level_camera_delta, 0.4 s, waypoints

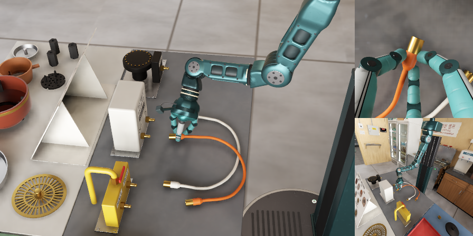R -27 1236 1214, -19 98 0, 22 4 97, 18, tips 0 -21 156, 12 7 156, -15 9 156. Base. Camera 2070, -2 69 72, 100 3 0

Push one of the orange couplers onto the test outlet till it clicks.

R501508500501500500485t500531484i485491492m513493494 B500500500
